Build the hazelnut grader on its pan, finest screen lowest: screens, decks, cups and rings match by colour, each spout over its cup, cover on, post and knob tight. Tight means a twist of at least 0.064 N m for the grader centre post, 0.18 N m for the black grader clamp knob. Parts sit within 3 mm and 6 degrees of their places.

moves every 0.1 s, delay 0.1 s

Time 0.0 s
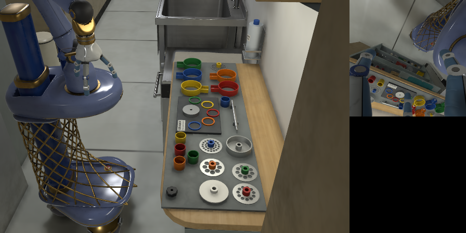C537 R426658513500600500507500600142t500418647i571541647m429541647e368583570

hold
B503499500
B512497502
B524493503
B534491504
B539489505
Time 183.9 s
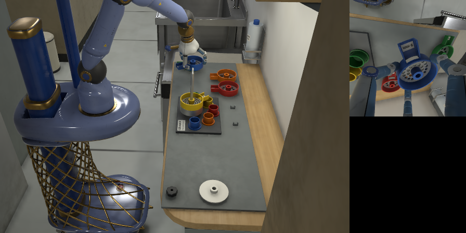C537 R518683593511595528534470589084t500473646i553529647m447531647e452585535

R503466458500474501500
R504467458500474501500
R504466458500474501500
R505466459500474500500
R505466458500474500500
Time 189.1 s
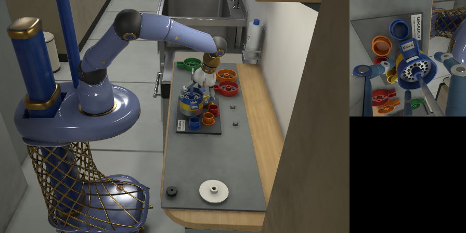C537 R523691537478596518428472563106t500458645i561535646m438536646e464602503

Ri497499501
Rt500501501
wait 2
R502491499500501500500t500480500i494497500m506496500
R504480497500503499500m506497500
R506469495499507498500
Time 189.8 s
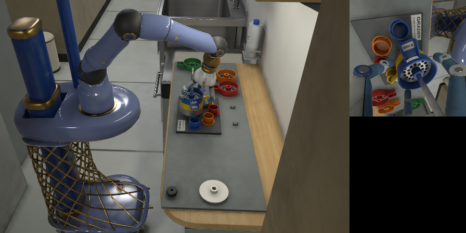C537 R524689536478596518428472564104t500450647i556533647m444532647e463600504

R508462494498510498500
R510455493497514498500t500498500
R513450493496516497500
R519452498496517497500
R527462507496517498500
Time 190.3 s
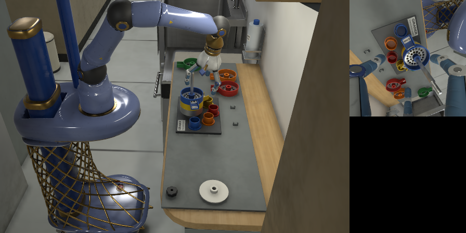C537 R529666533487598517443479579107t500439647i553531647m447531647e458594510

R534489519496516498500
R535515528496517498500
R531533532495517498500
R526540531495517497500
R524543531495517497500
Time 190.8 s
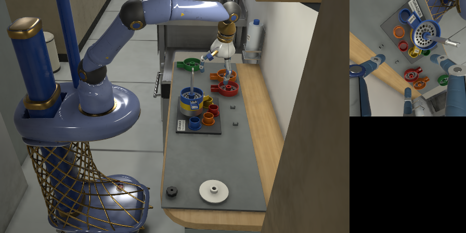C537 R546668544495599512469487594107t500439647i553531647m447531647e471600518

R523544531495517498500
R522544532495517498500
R521544532495517498500e527523522
R519541530495516499500
R517537526496514499500
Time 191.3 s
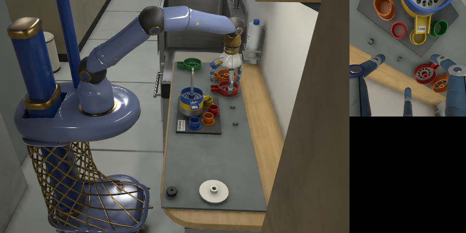C537 R557690560499600504498496600107t500439647i553531647m447531647e485611529

R513530522497510499500
R510523516498507499500
R506513508
R502505503
hold
